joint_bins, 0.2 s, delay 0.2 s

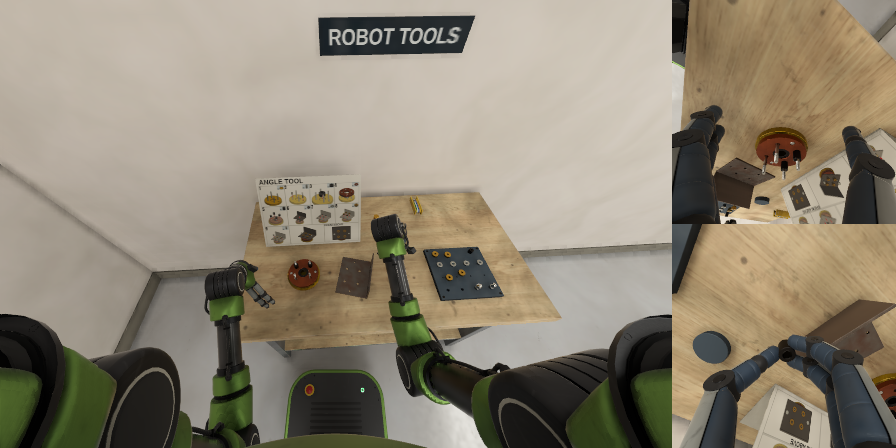R joints -11 8 108 -32 -91 -133, 539 -194 119, 0 -1 -100, -72 70 0, 6, tips 0 -12 144, 12 13 146, -12 9 146. L joints 12 -17 129 -1 -70 -156, 427 262 97, 13 -22 -97, 86 50 0, 126, tips 0 75 145, 12 -74 147, -12 -74 147. Torso joints 667. Base. Head 0 52. Camera 108 0 846, 62 0 -78, 0 -100 0

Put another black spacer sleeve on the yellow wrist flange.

106 133 122 119 119 142 0 128 128 128 128 128 128 128 128 128 128 128 128 128 128 128 255 128 128 128 128 128 128 128 128 128 128 128 128 128 128 128
